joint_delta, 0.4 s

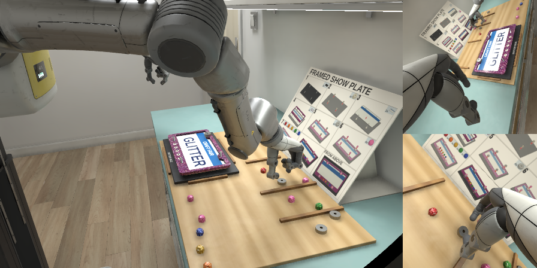R joints 80 44 -122 87 19 -22 103, 717 -155 38, 0 1 -100, 94 35 1, 19, tips 16 26 122, 17 76 124, 7 47 80, -11 44 71. L joints -20 97 2 137 83 -36 -2, 431 386 211, 0 0 -100, -71 71 0, 18, tips 16 -27 122, 17 -75 124, 7 -47 80, -11 -43 72. Torso joints 789. Base. Camera 364 -862 500, 17 91 -39, 98 -21 -7

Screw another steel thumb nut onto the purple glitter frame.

R495501504497495499500499t499500500i500499500m500500499r500500499 L501500499500499500501499t500500500i499500500m500500501r500500500 B500500500
